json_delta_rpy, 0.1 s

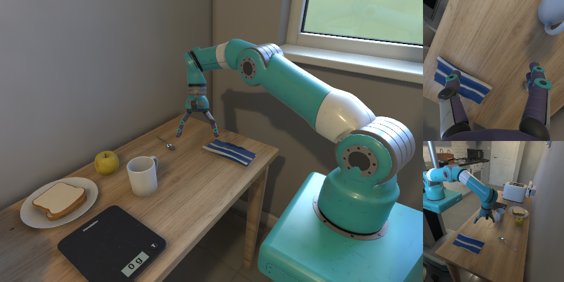R 544 -78 120, -18 25 -95, 81 59 0, 106, tips 0 -62 122, 10 63 123, -10 62 123. Camera 58 492 564, 51 -67 -54, -80 -60 0

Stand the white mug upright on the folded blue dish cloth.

{"arm": {"position": {"x": 6.8, "y": 24.9, "z": 5.4}, "rotation": {"roll": 2.2, "pitch": 0.8, "yaw": -7.2}}}
